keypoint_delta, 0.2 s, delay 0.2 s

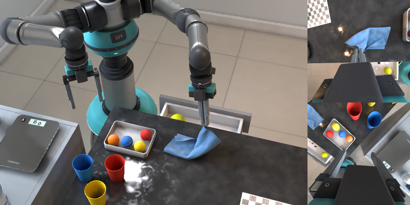R -250 972 941, 6 98 -17, -95 0 -32, 80. L 136 1058 916, 9 94 -33, -92 21 33, 3. Camera 1923, -2 72 69, 100 3 0

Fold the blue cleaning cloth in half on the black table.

R500500500 L538539503505498492513494490
